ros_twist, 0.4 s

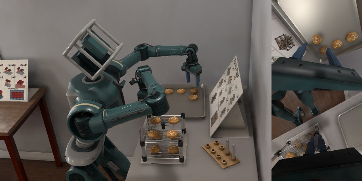R 253 109 161, 0 0 -100, 28 96 0, 14. L 473 456 115, 0 0 -100, -71 71 0, 68. Base. Camera 539 -1399 1127, -19 85 -49, 98 16 -11

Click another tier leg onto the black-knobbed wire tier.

right_twist: {linear: {x: 0.001, y: 0.000, z: -0.028}, angular: {x: 0.00, y: 0.00, z: 0.00}}
right_gripper: {position: 0.000}
left_twist: {linear: {x: 0.000, y: 0.000, z: 0.000}, angular: {x: 0.00, y: 0.00, z: 0.00}}
left_gripper: {position: 0.068}
cmd_vel: {linear: {x: 0.000, y: 0.000}, angular: {z: 0.000}}
